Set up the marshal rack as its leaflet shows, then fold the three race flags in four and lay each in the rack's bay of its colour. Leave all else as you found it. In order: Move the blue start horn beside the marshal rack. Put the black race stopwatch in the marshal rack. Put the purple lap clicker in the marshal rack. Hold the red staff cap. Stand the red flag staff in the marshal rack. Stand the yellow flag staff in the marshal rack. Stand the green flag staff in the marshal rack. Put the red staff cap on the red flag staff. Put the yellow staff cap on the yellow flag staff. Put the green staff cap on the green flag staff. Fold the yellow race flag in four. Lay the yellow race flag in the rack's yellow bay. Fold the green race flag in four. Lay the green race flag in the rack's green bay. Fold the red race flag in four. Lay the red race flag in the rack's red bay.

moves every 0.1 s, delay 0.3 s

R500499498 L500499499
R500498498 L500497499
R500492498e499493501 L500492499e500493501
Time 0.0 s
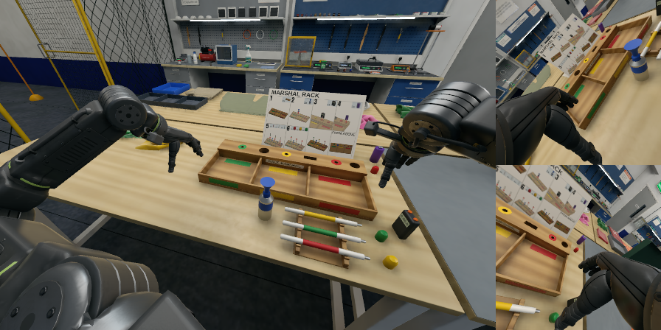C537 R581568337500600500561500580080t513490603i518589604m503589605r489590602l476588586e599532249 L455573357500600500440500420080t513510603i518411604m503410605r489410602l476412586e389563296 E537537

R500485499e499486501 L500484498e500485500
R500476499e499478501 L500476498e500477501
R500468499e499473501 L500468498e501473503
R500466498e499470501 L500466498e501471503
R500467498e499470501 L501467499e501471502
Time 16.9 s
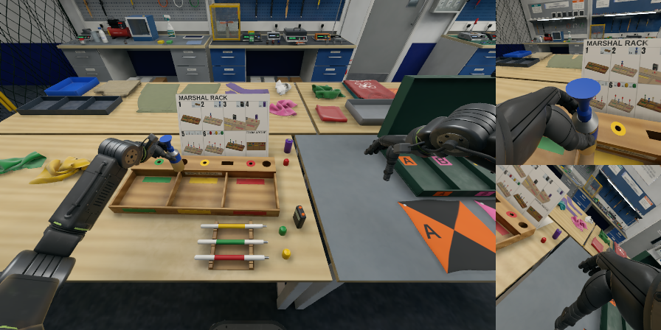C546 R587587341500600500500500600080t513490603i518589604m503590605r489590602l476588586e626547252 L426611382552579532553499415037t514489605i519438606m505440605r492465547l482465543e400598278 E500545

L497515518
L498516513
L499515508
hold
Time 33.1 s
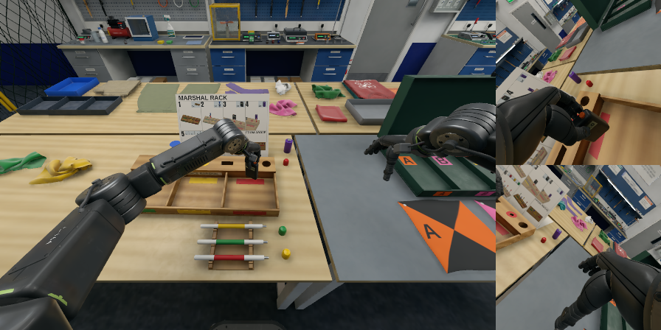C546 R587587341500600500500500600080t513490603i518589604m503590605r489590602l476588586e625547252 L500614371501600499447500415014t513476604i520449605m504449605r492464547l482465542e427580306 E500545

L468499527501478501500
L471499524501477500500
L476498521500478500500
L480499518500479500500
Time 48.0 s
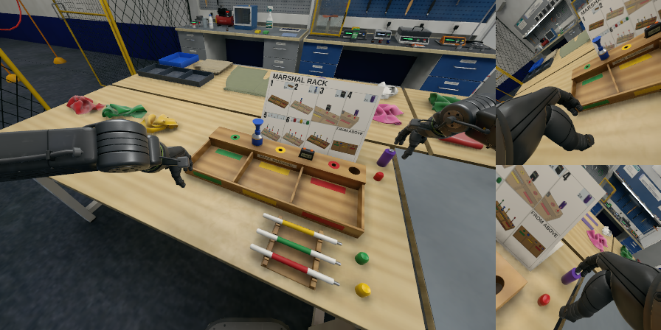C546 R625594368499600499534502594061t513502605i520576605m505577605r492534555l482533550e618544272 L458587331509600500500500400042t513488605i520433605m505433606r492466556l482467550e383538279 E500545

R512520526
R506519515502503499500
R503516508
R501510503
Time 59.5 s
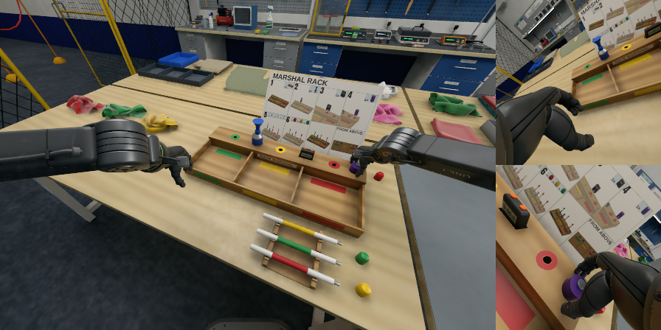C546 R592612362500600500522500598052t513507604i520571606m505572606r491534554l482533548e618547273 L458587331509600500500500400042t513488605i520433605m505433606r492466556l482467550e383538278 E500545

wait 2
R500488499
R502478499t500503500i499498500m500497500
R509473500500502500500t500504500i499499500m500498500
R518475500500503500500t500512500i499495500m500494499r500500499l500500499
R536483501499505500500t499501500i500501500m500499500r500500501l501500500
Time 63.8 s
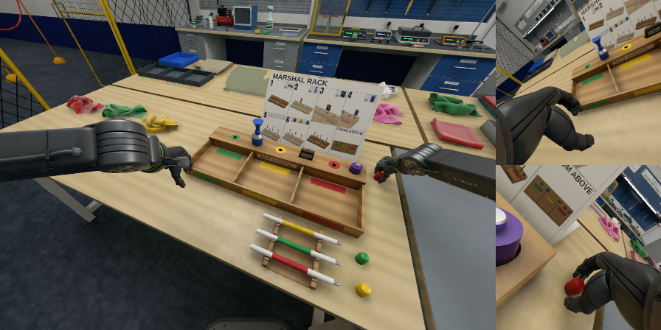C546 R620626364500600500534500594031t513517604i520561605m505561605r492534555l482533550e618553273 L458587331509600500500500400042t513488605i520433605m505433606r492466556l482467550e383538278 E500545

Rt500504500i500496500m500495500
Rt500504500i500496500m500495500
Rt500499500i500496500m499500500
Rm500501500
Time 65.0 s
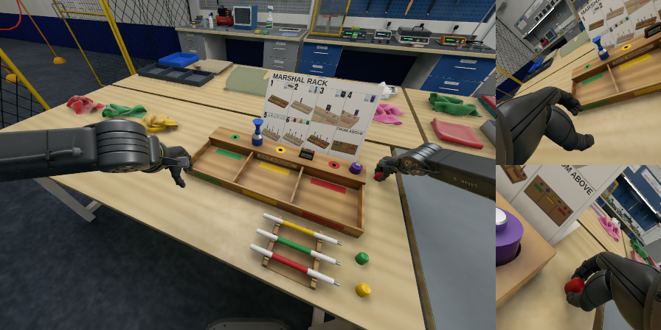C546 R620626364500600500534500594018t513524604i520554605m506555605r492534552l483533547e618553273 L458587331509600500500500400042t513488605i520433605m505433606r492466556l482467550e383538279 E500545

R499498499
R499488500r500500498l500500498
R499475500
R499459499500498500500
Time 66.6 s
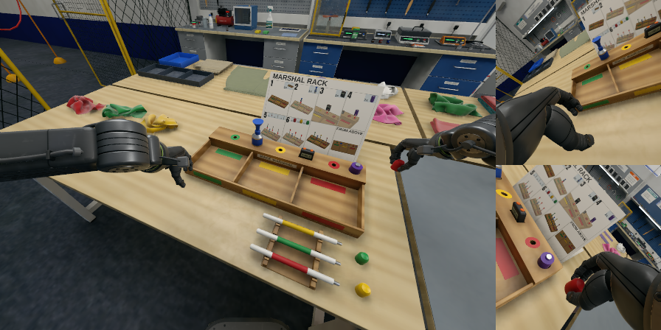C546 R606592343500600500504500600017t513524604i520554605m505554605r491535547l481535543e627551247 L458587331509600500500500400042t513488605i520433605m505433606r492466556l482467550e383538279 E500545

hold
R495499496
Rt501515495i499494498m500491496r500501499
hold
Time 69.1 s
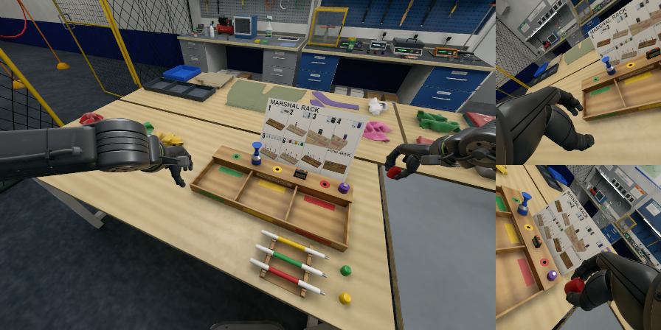C545 R598590335500600500497500600018t513524604i520554605m506554605r491536547l481535543e627552243 L458587331509600500500500400042t513488605i520433605m505433606r492466556l482467550e383538279 E500545

B498497485
R500499498 L500499499 B495494468
B493491452
B491489439
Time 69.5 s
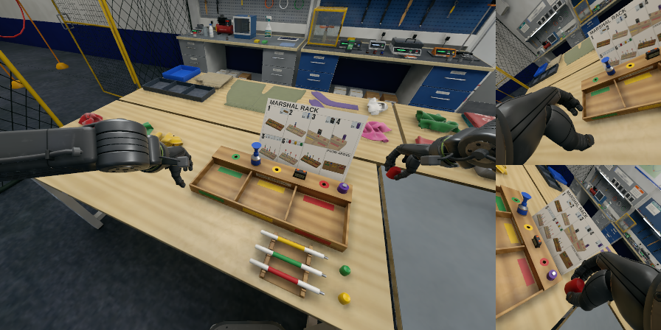C546 R598590335501600499497501600018t513524604i520554605m506554605r491536547l481535543e627552244 L458587331509600500500500400042t513488605i520433605m505433606r492466556l482467550e382538277 E500545

B490488431
B489487427
B489487428
B490488434
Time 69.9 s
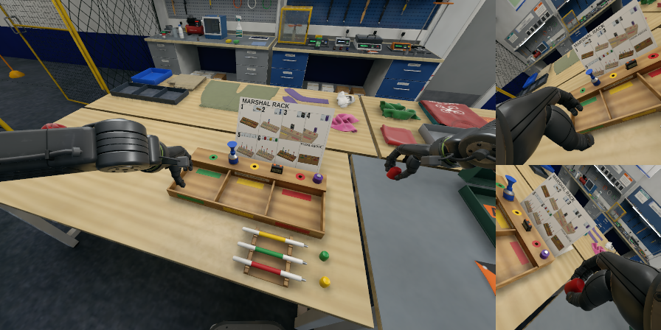C546 R598590335500600500497500600018t513524604i520554605m506554605r491536547l481535543e627553243 L458587331509600500500500400042t513488605i520433605m505433606r492466556l482467550e382538278 E500545

B491490444
L498500499 B494493459
B496496476
hold
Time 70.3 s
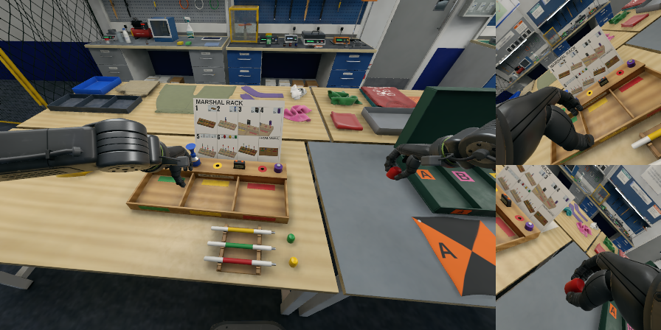C545 R597590335500600500497500600018t513524604i520554605m506554605r491536547l481535543e627553243 L458587331508600500500500400042t513488605i520433605m505433606r492466556l482467550e382538279 E500545

hold
hold
hold
hold
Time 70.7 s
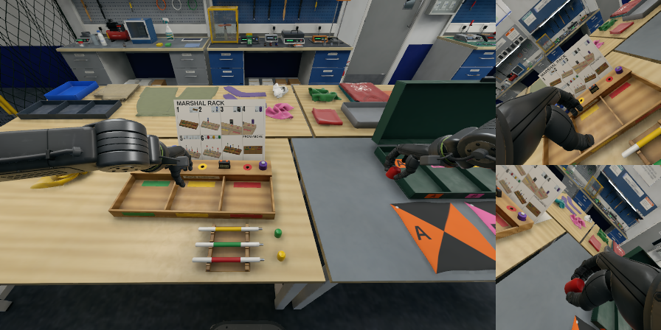C546 R597590335500600500497500600018t513524604i520554605m506554605r491536547l481535543e627552243 L458587331509600500500500400042t513488605i520433605m505433606r492466556l482467550e383538279 E500545

L508505493t500498500i500502500m500503500
L517513488500500501500i500501500m500502500e511495515
L530524479t500490499i500505500m500505499r500500499l500500499e525485527
L540531472500500502500t500496500m500503500r499500500l500500501e539474537
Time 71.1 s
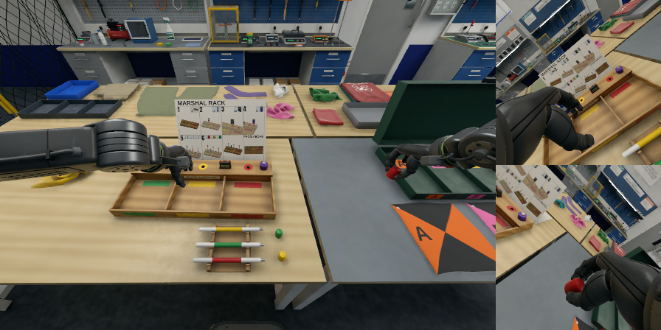C546 R597590335500600500497500600018t513524604i520554605m506554605r491536547l481535543e627552243 L458587331509600500500500400042t513488605i520434605m505434606r492466556l482467550e383538279 E500545

L546537467500500503500t500493499i500504500m500505499r500500499l500500499e553469545
L547539466t500501500i500501500m500501500r500500501l500500501e568470548
L546541467500500503500e581474547
L544542468500501503500e588479543
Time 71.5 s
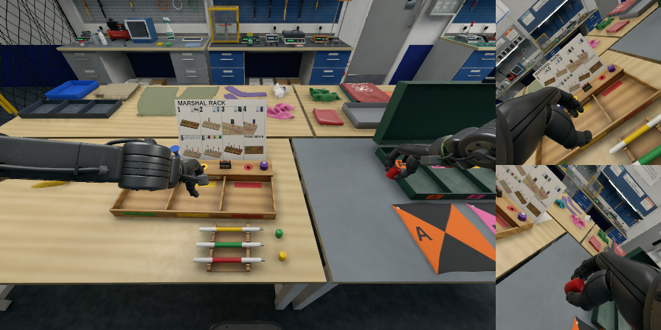C546 R598590335500600499497501600018t513524604i520554605m506554605r491536547l481535543e627552243 L470596323507600500500500400031t513482604i520438605m505438605r492466555l482467550e393532289 E500545

L538541470500501503500e591486534
L532540471499501503500e585495526
L523539473499500503500r500500499e571509520
L516539475e554523517
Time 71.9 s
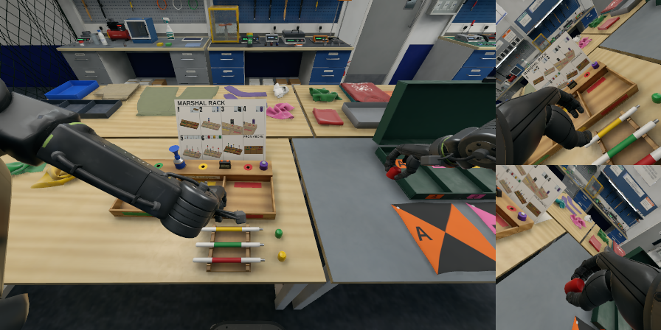C546 R597590335500600499497501600018t513524604i520554605m506554605r491536547l481535543e627552243 L485611313503600500500500400031t513483604i520438605m505439605r492466556l482467550e420525303 E500545

L509539479t500496500i500502500m500502500l500500499e538531515
L504539482500500501500t500499500i500501500m500501500
L500538484t500495500i500502500m500502500
L500538486t500501500i500499500m500499500
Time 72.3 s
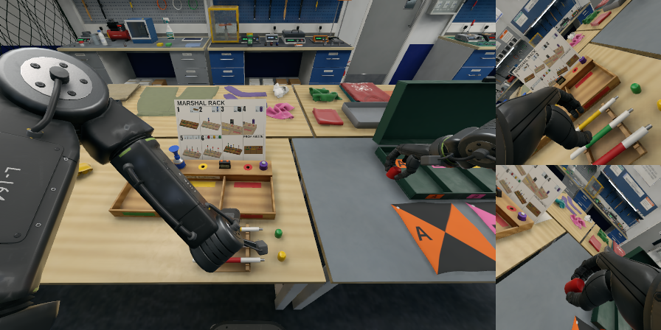C546 R597590335500600500497500600018t513524604i520554605m506554605r491536547l481535543e627552243 L490622306500600500500500400031t513482604i520439605m505439605r492466555l482467550e439530310 E500545

L500536488i500499500l500500501e517534506
L500534489i500499500m500499500e519531503
L500528491e517522502
L500521493e513516501
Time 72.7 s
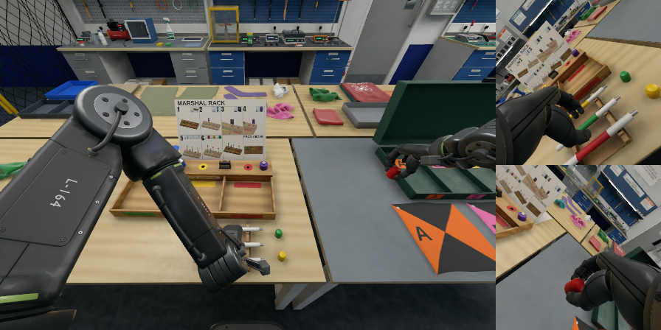C546 R597590335500600500497500600018t513524604i520554605m506554605r491536547l481535543e627552243 L491635302499600499500499400029t513481604i520439605m505439605r492466555l482467550e446542313 E500545

L499513496
hold
hold
hold
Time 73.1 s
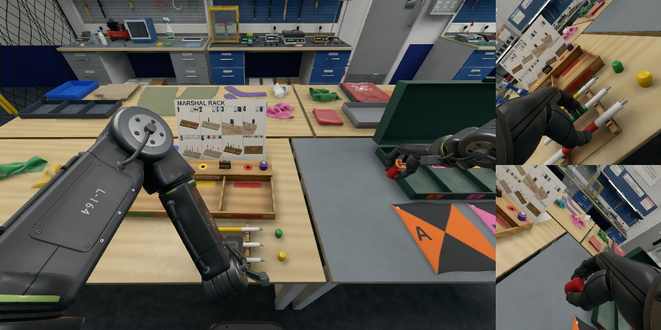C546 R597590335500600500497500600018t513524604i520554605m506554605r491536547l481535543e627552243 L491642299499600500500500400030t513482604i520439605m505439605r492466555l482467550e451548313 E500545

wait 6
L499502499t500499500
L499505500t500493499i500503499m500503499l501500499
L499510500t500499500i500502500m500502500l501500500
L499512500500501499500t500495500i500503500m500503500l500500499
L498514500t501488497i499506499m500506498r500500498l500500498
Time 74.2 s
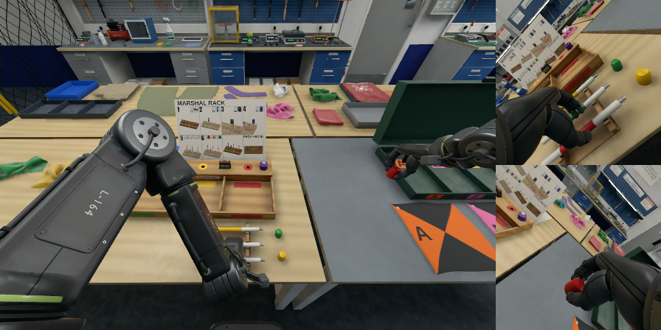C546 R597590335500600500497500600018t513524604i520554605m506554605r491536547l481535543e627552243 L491643299499600499500499400029t513481604i520439605m505439605r492466555l482467550e451549313 E500545

L497514500t500499500i500501500m500501500r500500501l500499500e494516500
L497512501t500505501i500499501m500499501r500500501l500500501e492516500
L498510501
hold
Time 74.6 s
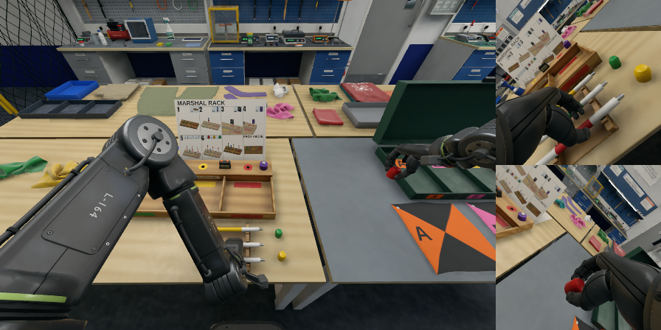C546 R597590335500600500497500600018t513524604i520554605m506554605r491536547l481535543e627552243 L491647300500600499499499400015t513472603i519444604m505444604r492466554l482467549e450553313 E500545

Lm500499500
hold
hold
Lt500496500i500505500m500503500
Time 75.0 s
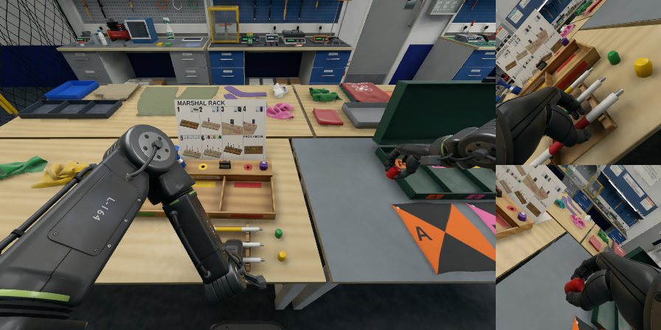C546 R597590335500600500497500600018t513524604i520554605m506554605r491536547l481535543e627552243 L490651300500600499499499400025t513480605i520442606m505442605r492466556l482467550e449556313 E500545

Lt500494500i500507500m500505500
Li500507500m500505500
Lt500495500i500507499m500505500
Lt500495500i500507499m500505500
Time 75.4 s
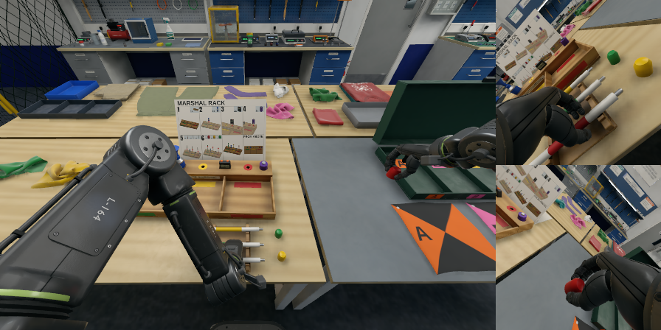C546 R597590335500600500497500600018t513524604i520554605m506554605r491536547l481535543e627552243 L490651300500600499499499400020t513477605i520445606m505444605r492466556l482467550e449556313 E500545

Lt499500500i500506500m500505500
Li500501500m500505500
Lt500500499m500505500
Lm500505500
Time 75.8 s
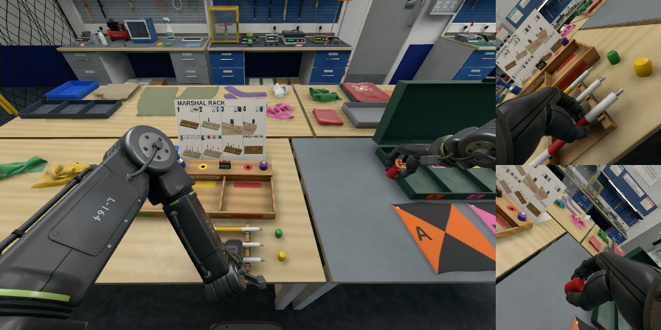C546 R597590335500600500497500600018t513524604i520554605m506554605r491536547l481535543e627552243 L490651300500600499499499400011t513474605i520451606m505450605r492466556l482467550e449556313 E500545

Lt501491498i499506498m500502498
Lt502481494i498510497m500506496r500500498l501500498
Lt503472489i497514494m499510493
Lt503472488i497514494m499512493r500500497
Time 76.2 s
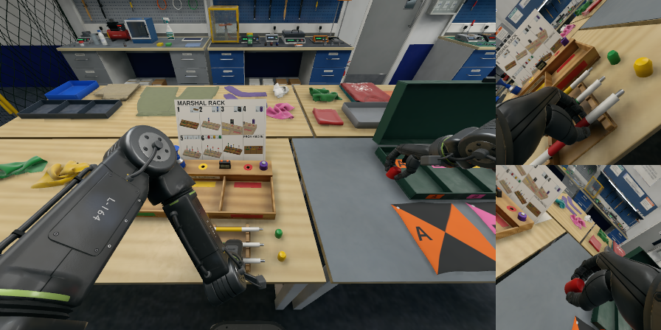C546 R597590335500600500497500600018t513524604i520554605m506554605r491536547l481535543e627552243 L490651300500600499499499400011t513476605i520452606m505453606r492466556l482467550e449556313 E500545

Li497515494l501500498
Lr500500498
L499496499r500500498l500500498
L499490499r500500498l500500498
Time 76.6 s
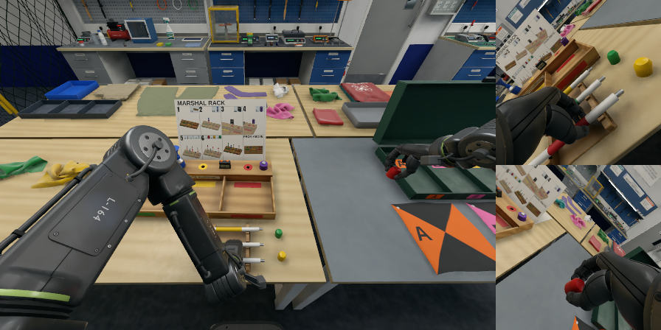C546 R597590335500600500497500600018t513524604i520554605m506554605r491536547l481535543e627552243 L490651300500600499499499400008t513473604i519453606m506453605r492466553l483467548e449556313 E500545

L499481499e498484501
L498474500500500499500i498515493r500500498l500500498e496475500
L498470503500499495500e483475500
L497470507500499488500e462483498
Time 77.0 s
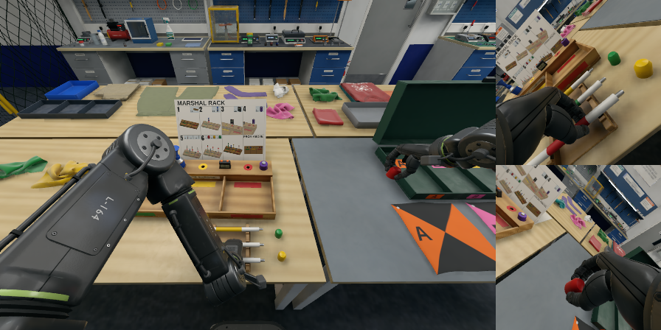C546 R597590335500600500497500600018t513524604i520554605m506554605r491536547l481535543e627553243 L490647300500600499499499400008t513473604i518453606m506453605r492467551l483467546e448555313 E500545

L497471514501498483500i500516493r500499498l500499499e446490496
L497473524501498479500e432496491
L498475532501498477500e425503485
L500477538501498477500e424510480
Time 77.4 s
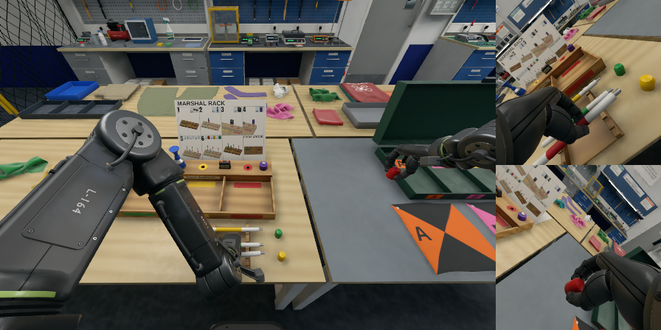C546 R597590335500600500497500600018t513524604i520554605m506554605r491536547l481535543e627552243 L490639302509600499500499400007t513473604i515453606m506453604r492466549l482467544e439548313 E500545

L501479541501498477500t501473488i502517492m499510495r499499499l500499499e427519475
Re500500500 L500481543501498477500e435525471
L499481544501498477500t501473489i501516493e442528469
L498480544502497477500i497511496m499512494r500499499e452528470
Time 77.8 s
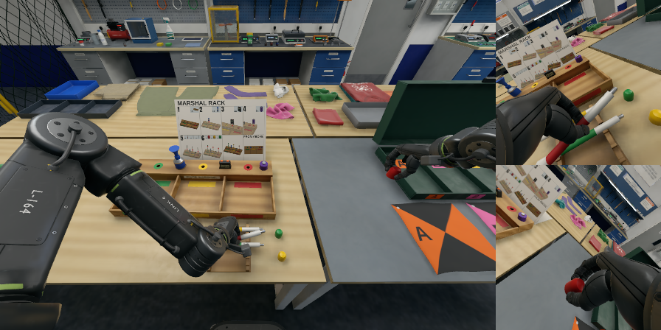C546 R597590335500600500497500600018t513524604i520554605m506554605r491536547l481535543e627552243 L491631313533594500502499400007t513473604i516453606m505454604r492466548l482466544e417550308 E500545

L498480543502496477500t506473489i495507497m499513493
L498480541503495477500t509472489i495505498m499514493
L498480539504495477500i496508496
L498480539504494477500t508473489i496512495m501513494
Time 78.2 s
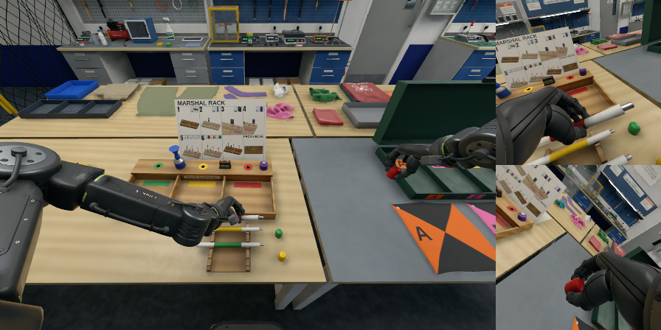C546 R598590335500600500497500600018t513524604i520554605m506554605r491536547l481535543e627553243 L493624329558582503506499400007t508473604i521455605m504452605r492464547l482465543e401558299 E500545

L499480539504494477500i496515493m503511494
L500480539504494478500
L501481539504494478500e498532490
Rt502515495m499490495 L501482540503493478500e500540488
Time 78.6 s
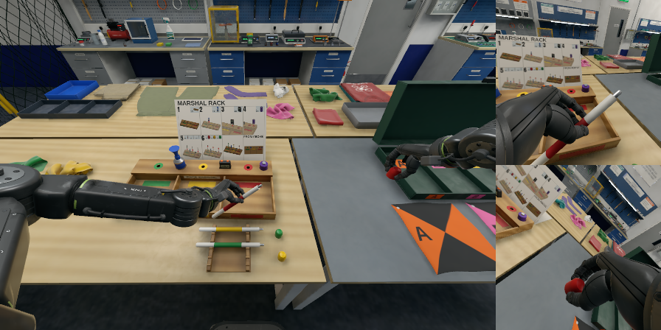C546 R598590335500600500497500600018t513524604i520554605m506554605r491536547l481535543e627552243 L493618340573567509511501401008t511473604i520452606m503453605r492464547l482465543e395563294 E500545

L501484540503493477500e505548487
L501486539503493477500e511552487
L501488540504492478500e518555487
L502490541505491479500e526557489
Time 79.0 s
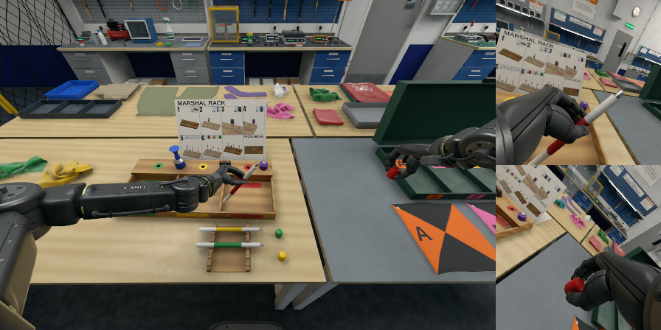C546 R597590335500600500497500600018t514523604i520554605m505554604r491536547l481535543e627552243 L494611353586548515517501401008t511473605i521453606m504453605r492464547l482465543e395574291 E500545

L503490545505488481500e536558491
L505490548506485483500e547556494
Rt499516495m500492497 L506490550506483484500e557552496
L506492550506481485500e564547497
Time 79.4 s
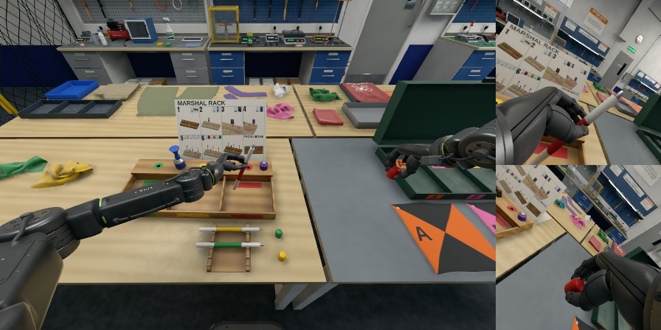C546 R598590335500600500497500600017t515523604i520554605m505553604r491536547l481535543e627552243 L495606367593527524525501403008t511473605i521453606m504453605r492464547l482465543e401590288 E500545

L505494545505481486500e569542496
L504497538505482487500e572539492
L502503529503485489500e565531490
L500511522
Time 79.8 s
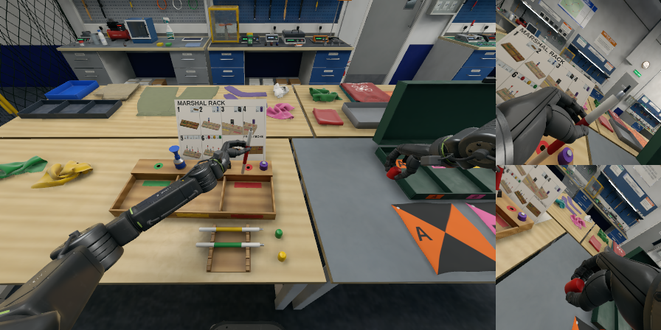C546 R597590335500600500497500600018t513523604i520554605m505554605r491536547l481535543e627552243 L497602385589508544544502410008t511473605i521453606m504453605r492464547l482465543e419604287 E500545

L499515515
L499516509
L499512504t506473489i496516493
hold
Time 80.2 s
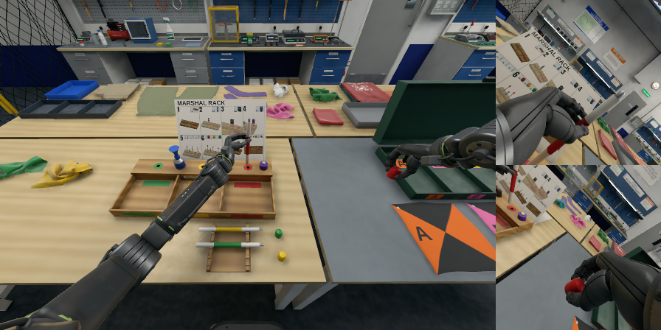C546 R597590335500600500497500600018t513523604i520554605m505554605r491536547l481535543e627552243 L496604392585501553553500415008t511473605i521453606m504453605r492464547l482465543e434611285 E500545

hold
hold
L499500499
L499500499
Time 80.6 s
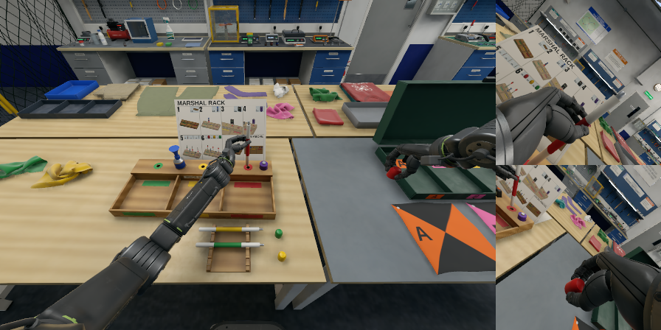C546 R597590335500600500497500600018t513523604i520554605m505554605r491536547l481535543e627552243 L496607394585500553553500415008t512474605i521454606m504453605r492464547l482465543e438612285 E500545

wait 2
Lt507473488
L499500499499500499500
L499502499498500498500
L499503499497500497500
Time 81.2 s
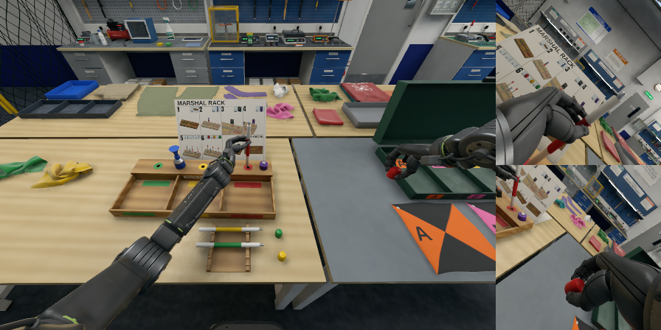C546 R597590335500600500497500600018t513523604i520554605m505554605r491536547l481535543e627552243 L497607394584500554554500416008t512474605i521454606m504453605r492464547l482465543e438613284 E500545

L499504499497500497500i495517492
L499504499
L498504499
L499505499m500509496
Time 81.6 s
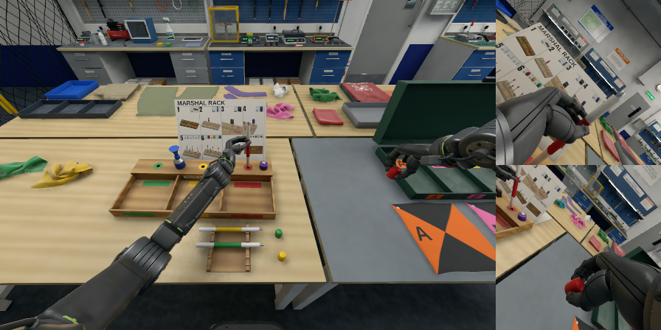C546 R597590335500600500497500600018t513523604i520554605m505554605r491536547l481535543e627552243 L497608394584500554554496416008t513474605i521453606m504453605r492464547l482465543e438612284 E500545

L499505499
L500505499t502473488m500507497
L500505499
L500506499t500473488
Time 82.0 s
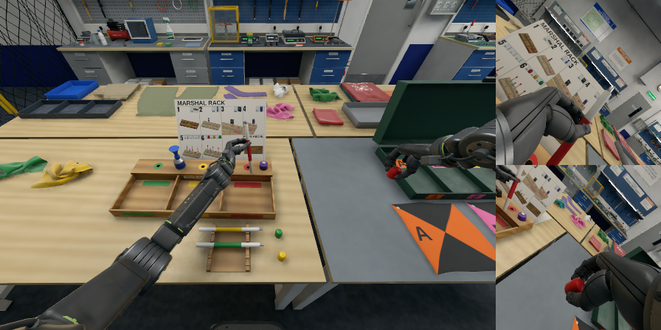C546 R597590335500600500497500600018t513523604i520554605m505554605r491536547l481535543e627552243 L497610394584500554553495416007t516474605i516452606m504455604r492464547l482465543e439613284 E500545

L499506498
L499506498
L499507498t500474488
L499508498
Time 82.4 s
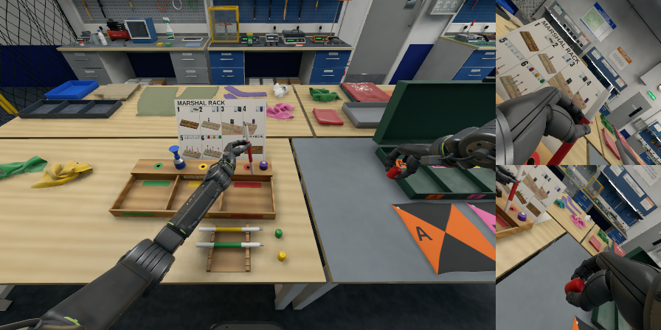C546 R597590335500600500497500600018t513523604i520554605m505554605r491536547l481535543e627552243 L497612394585499553553495416007t515473605i516452606m504455604r492464547l482465543e441614283 E500545

Rt499515495 L499508499t498474489i500519491
L499507499
L498506499
L498506499t496473488m500505497
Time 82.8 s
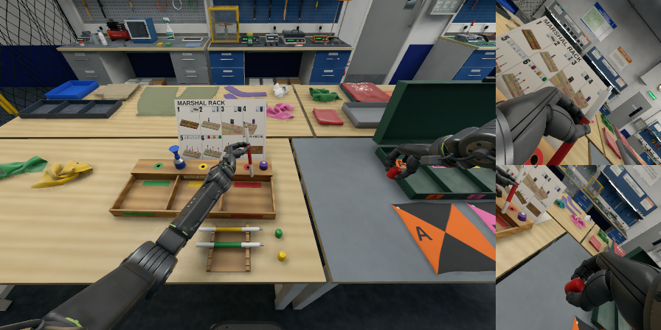C546 R597590335500600500497500600018t513523604i520554605m505554605r491536547l481535543e627552243 L497614394585500553553495416007t515473604i517452606m504455604r492464547l482465543e442614282 E500545

L498507499i496517492m500504498
L499507499
L499507499
Rt501515496i498494498 L499506499t496471488i493514494m500503499
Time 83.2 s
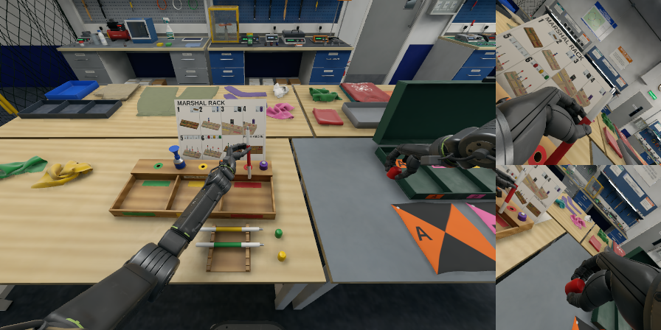C546 R597590335500600500497500600018t512523604i520553605m505554605r491536547l481535543e627552243 L497617394584500554553494416008t516475605i523453606m504456604r492464547l482465543e444615282 E500545

L499506499t502473489m500505498
L499506500t503474489i494514493
L499506499t505475490i498518492m500507496
L499506499
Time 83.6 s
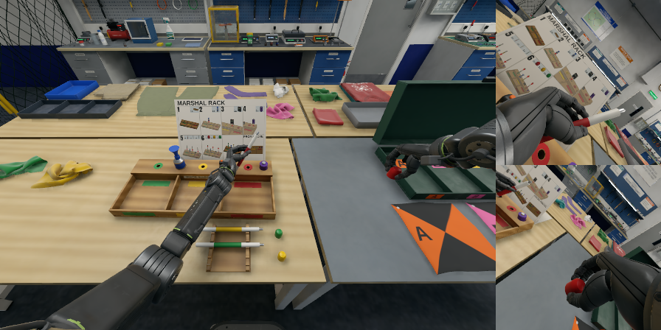C546 R597590335500600500497500600018t512523604i519553605m505554605r491536547l481535543e627552243 L496619394584500554554494416006t508472604i518453606m504455605r492464547l482465543e446615281 E500545

hold
L499502499
Lt506474489
hold
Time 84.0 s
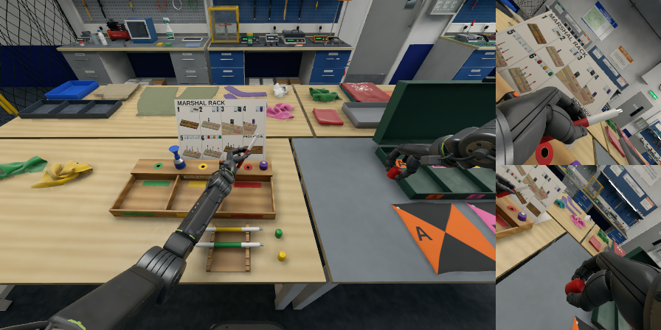C546 R597590335500600500497500600018t512523604i519553605m505554605r491536547l481535543e627552243 L497621394584500554553495416006t509473604i518453606m505455605r492464547l482465543e448616281 E500545

hold
Rt502516495 L499490499
L498481498
L498474495
